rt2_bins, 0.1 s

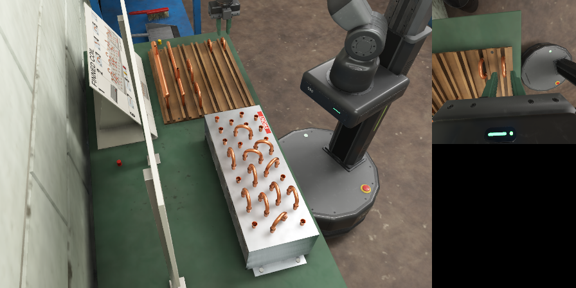R 283 -459 76, 0 1 -100, -93 36 0, 26. Base. Camera 1034 532 926, -37 -50 -78, -81 58 1

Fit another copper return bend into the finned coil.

0 128 128 127 128 128 128 196 128 128 128
